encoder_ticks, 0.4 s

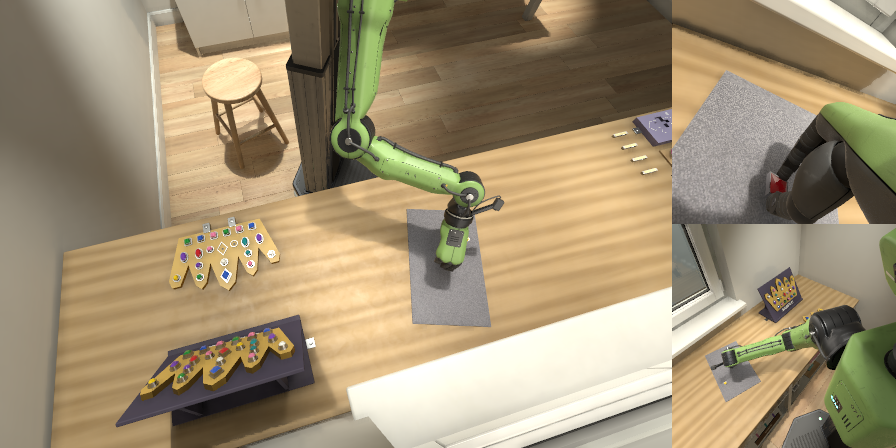R joints -1 36 85 -80 90, 403 -499 35, 4 2 -100, 6 -100 -2, 6, tips 15 33 125, 15 62 126, 6 44 64, -10 42 58. Torso joints 763. Base. Camera 202 -855 882, -12 40 -91, 96 29 0
2034,2456,3019,1133,3067,6,15,33,125,15,62,126,6,44,64,-10,42,58,763,0,0,2048

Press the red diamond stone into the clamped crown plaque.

2035,2456,3020,1132,3066,0,16,41,122,17,54,123,6,45,64,-11,42,57,811,0,0,2048
